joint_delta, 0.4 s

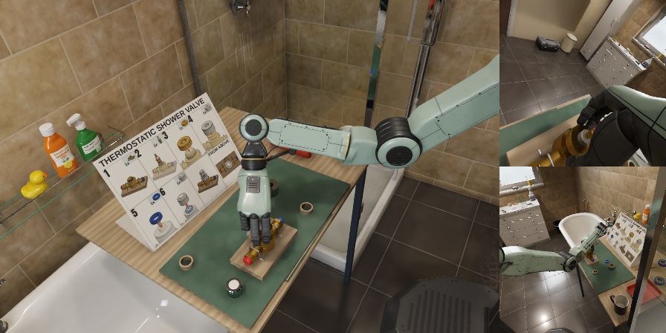R joints -16 42 60 38 -101 -84, 640 292 919, 0 0 -100, -32 95 0, 53, tips 20 20 148, 30 92 150, 8 92 150, -14 49 80. Torso joints 669. Camera 342 872 1691, 36 -67 -65, -91 -41 -9

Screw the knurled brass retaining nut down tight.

R487595317479452290499t500500500i500500500m500499500r500501499
